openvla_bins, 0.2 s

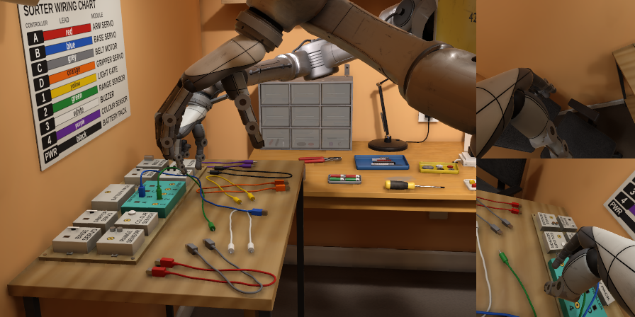R -115 19 1440, 13 97 22, -76 24 -60, 15, tips 15 29 134, 17 72 136, 7 47 80, -11 44 71. L -34 -22 806, 4 96 28, 98 -10 19, 104, tips 9 10 133, 25 -112 135, 6 -113 135, -11 -113 131. Base. Camera 545, -4 -96 -28

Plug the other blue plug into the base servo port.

145 133 130 104 109 98 36 128 128 128 128 128 128 128 128 128 128 128 128 128 128 128 128 128 128 255 128 128 128 128 128 128 128 128 128 128 128 128 128 128 128
